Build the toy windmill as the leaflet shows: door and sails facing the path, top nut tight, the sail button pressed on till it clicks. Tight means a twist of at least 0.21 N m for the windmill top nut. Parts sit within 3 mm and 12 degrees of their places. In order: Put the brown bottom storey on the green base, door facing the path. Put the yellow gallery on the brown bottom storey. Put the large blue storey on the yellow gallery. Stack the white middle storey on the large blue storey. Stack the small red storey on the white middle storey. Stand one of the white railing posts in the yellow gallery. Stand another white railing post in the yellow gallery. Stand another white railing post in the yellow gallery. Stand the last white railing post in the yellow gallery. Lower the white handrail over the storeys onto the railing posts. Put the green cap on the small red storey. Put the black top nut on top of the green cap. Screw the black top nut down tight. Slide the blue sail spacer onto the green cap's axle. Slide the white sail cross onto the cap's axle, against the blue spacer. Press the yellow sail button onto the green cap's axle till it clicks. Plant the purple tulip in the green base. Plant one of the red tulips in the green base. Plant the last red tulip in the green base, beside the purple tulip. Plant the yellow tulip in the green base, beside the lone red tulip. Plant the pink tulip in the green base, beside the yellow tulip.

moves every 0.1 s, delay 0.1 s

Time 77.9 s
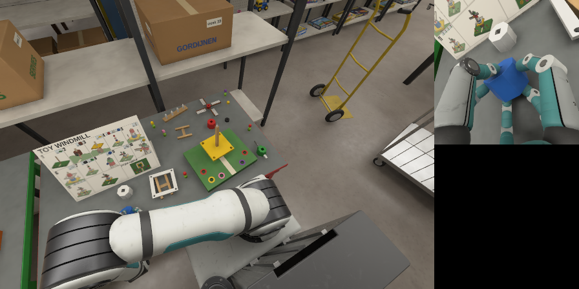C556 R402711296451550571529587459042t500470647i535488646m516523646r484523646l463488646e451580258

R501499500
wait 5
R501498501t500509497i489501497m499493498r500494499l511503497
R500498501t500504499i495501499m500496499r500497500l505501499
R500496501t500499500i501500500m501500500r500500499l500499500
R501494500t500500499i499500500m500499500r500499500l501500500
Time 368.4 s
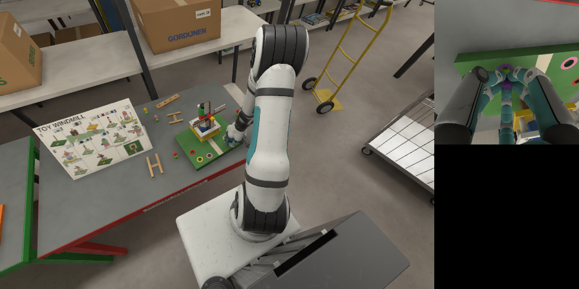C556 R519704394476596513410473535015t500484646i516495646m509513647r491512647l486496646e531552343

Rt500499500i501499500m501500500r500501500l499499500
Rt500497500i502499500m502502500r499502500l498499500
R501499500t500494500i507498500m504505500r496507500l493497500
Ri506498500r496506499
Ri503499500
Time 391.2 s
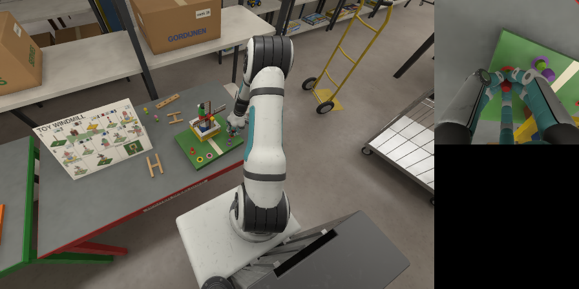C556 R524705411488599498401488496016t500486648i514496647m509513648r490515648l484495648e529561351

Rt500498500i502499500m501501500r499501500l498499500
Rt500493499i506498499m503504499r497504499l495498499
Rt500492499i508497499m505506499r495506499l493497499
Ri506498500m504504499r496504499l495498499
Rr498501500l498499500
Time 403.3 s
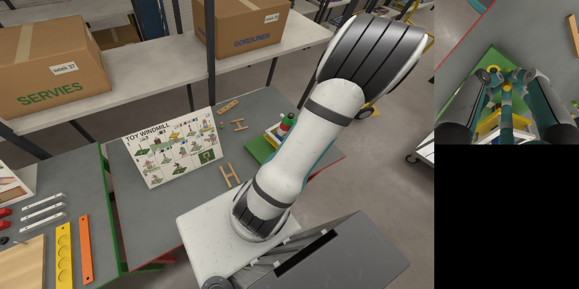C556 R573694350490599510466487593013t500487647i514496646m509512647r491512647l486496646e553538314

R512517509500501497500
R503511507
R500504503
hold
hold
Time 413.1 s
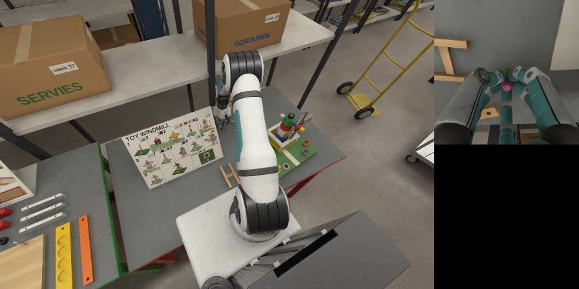C556 R507710430500600501415500552016t500485647i515495647m510513648r491513647l485495648e517574359

Rt500506498i495502497m495494497r504494497l508503496
Rt500509496i491503494m493490494r507490494l513504493
Rt500510494i488504492m491489492r508488492l515505491
R501498499
R501492500t500507496i493503495m494493495r505492495l510503494
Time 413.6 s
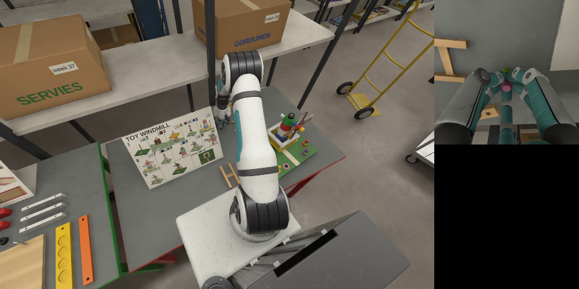C556 R507710430500600500415500552013t500487647i513496646m509512647r491513647l486495647e517574359

R502485500t500506497i493502496l510503495
R502474499500499501500
R505466495
R513464478500498501500
R522467461500497502500
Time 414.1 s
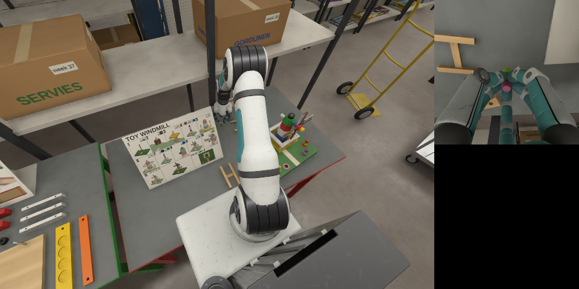C556 R509700429499600501414499551014t500486647i514496646m509512647r491513647l486495647e518567355

R529475450500498502500
R532484446499499502500t500508496i492503495m493492495r505490494l512504493
R532490445498501502500t500509496i490504495r506489494l513505493
R533492444498502501500t500510495i489504494m491490494r507488493l514505492
R534494443498503501500m491490493
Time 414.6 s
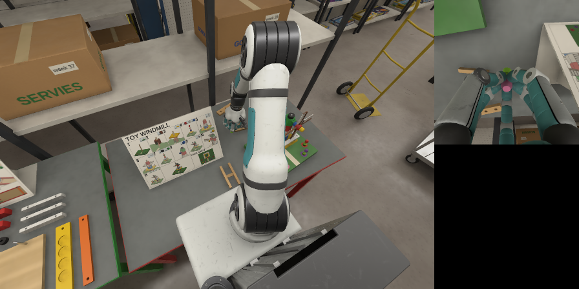C556 R523689404496600500413496549013t500486647i514496646m509512647r491513647l486495647e527547338

R535495443498504501500t500509495
R536496443498506501500
R536496443499507501500
R538496444499508500500
R541497446499510500500
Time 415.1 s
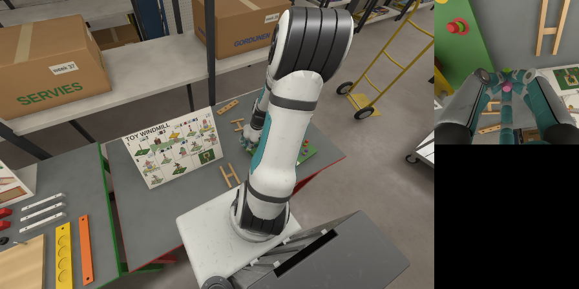C556 R542686373493600499418495557013t500487647i513496646m509512647r491513647l486495647e535537321

R547497452499512500500
R552497461499512500500
R559499474500511500500
R563502487501510499500
R561510504502506499500
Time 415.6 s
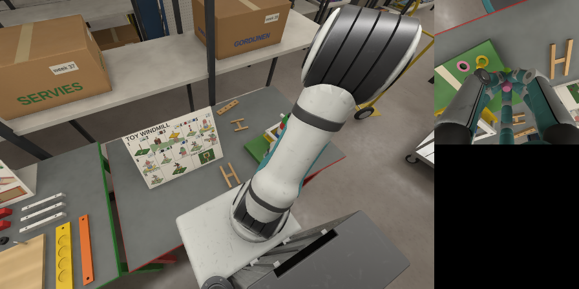C556 R568685350491600501431493573013t500487647i513496646m509512647r491513647l486495647e545533309

R555519517502502500500
R540526524502498501500
R524529524502495501500
R510525518501496500500
R500518511
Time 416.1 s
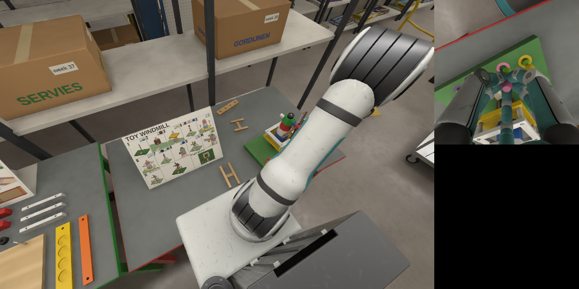C556 R592695357489599505433489573013t500487647i513496646m509512647r491513647l486495647e563544319

R497509505
hold
hold
Ri490503494m491491493r506487492l514506492
hold
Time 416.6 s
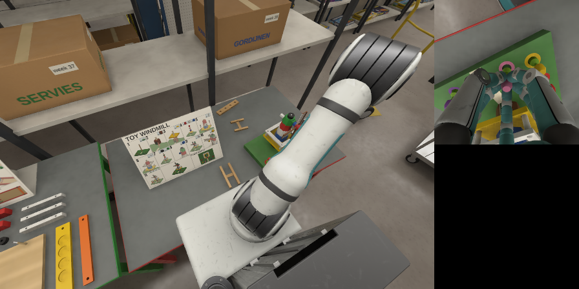C556 R592700360489599505432489573013t500487647i513496646m509512647r491513647l486495647e566548323

hold
R499499500
hold
hold
R499500499
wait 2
R500501498
R501502497
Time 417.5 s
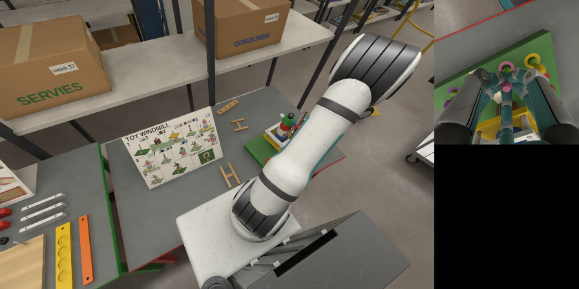C556 R592701360489599505432489573013t500487647i513496646m508512647r491513647l486495647e566548323

R501504498
R500504499
R500502499
R500501499
R499502500
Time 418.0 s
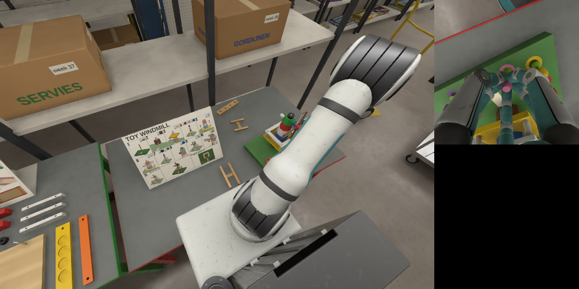C556 R592702359489599505432489573013t500487647i513496646m508512647r491513647l486495647e567549324

R499499500t499509495i491503495m492491494l514507491
hold
hold
hold
hold
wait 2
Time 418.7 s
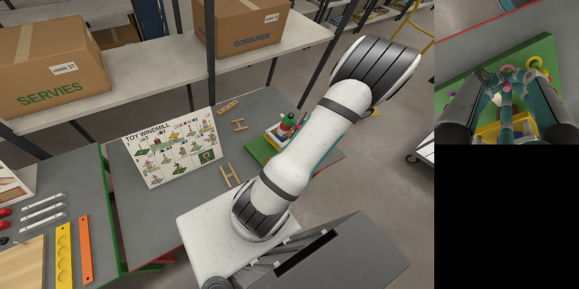C556 R592702359489599505432489573013t500487647i513496646m509512647r491513647l486495647e567549324

hold
R499499500
R498499500501501500500
hold
R499499499500500500500
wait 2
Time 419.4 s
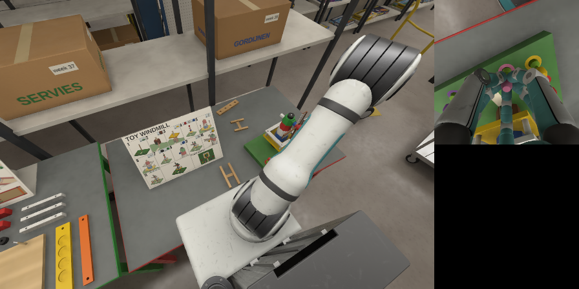C556 R592702359489599506433489573013t500487647i513496646m509512647r491513647l486495647e567549323

hold
R500499500
hold
R500500499t499509495i492502496
R500501499
hold
R499501500
R499502500
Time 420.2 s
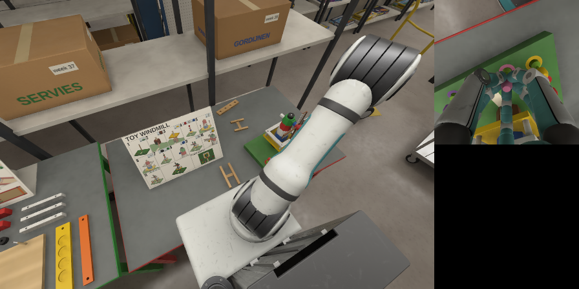C556 R592703359489599506433489573013t500487647i513496646m509512647r491513647l486496647e567549324

R500503500
R500502500
R500502499
hold
hold
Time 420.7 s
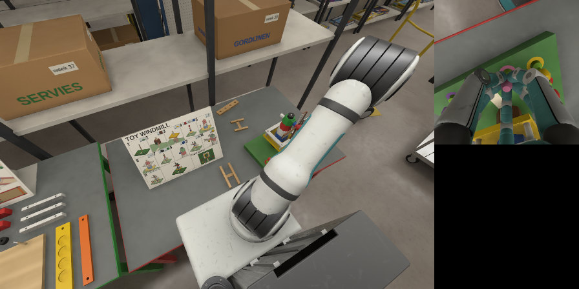C556 R592704359489599506433489573013t500487647i513496646m509512647r491513647l486496647e568550325

R499500500
hold
hold
hold
Rt499505498i496501498m496495497r503493496l507504496
Rt500499500i499500500m500499500r500499500l501500500
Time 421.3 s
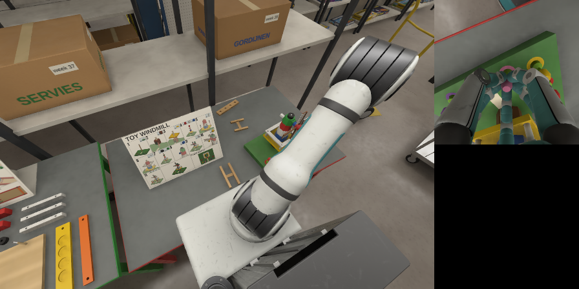C556 R592704359489599506433489573013t500487647i513496646m509512647r491513647l486496647e568550325

Ri501500500m500501500r500501500l499500500
Rm500501500
Rt500500499i501500499m500501499r500500499l500500499
Rt500499499m501501499r499500499l499500499
Rt500495500i505498500m503504500r497504500l495499500
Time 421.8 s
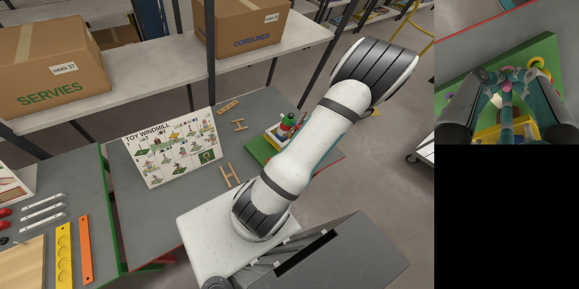C556 R592704359489599506433489573017t500485647i515496646m510514647r490515647l484495647e568550325

Rt500492500i507497500m504506500r494507499l492498499
Ri506498501m503504500r496505500l494498500
Rr499501500l497499500
Rt500499500
hold
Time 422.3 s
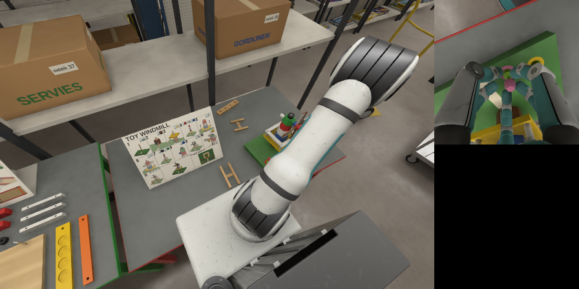C556 R592704359489599506433489573031t500477646i521493647m513519647r486519647l478493647e568550325

hold
hold
R500491498501500501500
R502483496t500498500i502499500m501501500r499502500l499499500
R509475489503499502500t500495500i505498500m503504500r497504500l495498500
R516472480504498502500t500492500i508497500m505507500r495507500l492497500
